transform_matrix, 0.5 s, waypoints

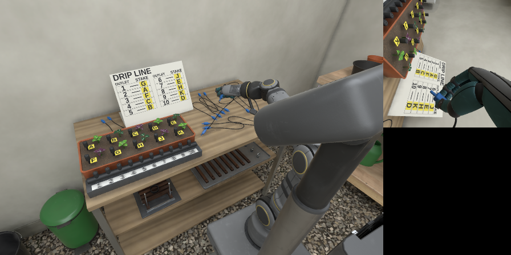R 500 -35 1106, 77 -10 -63, 38 87 32, 6, tips 14 30 104, 18 49 105, 5 49 105. Base. Camera -146 396 1544, 71 -32 -63, -41 -91 0
matrix: -0.516 0.376 0.769 0.500 0.487 0.868 -0.098 -0.035 -0.704 0.324 -0.632 1.106; gripper: 0.006; thumb: 0.014 0.030 0.104; index: 0.018 0.049 0.105; middle: 0.005 0.049 0.105
base: 0.000 0.000 0.000

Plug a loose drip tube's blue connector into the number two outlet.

matrix: -0.384 0.077 0.920 0.492 0.215 0.977 0.008 -0.027 -0.898 0.201 -0.392 1.155; gripper: 0.000; thumb: 0.019 0.064 0.084; index: 0.016 0.025 0.093; middle: 0.004 0.037 0.099
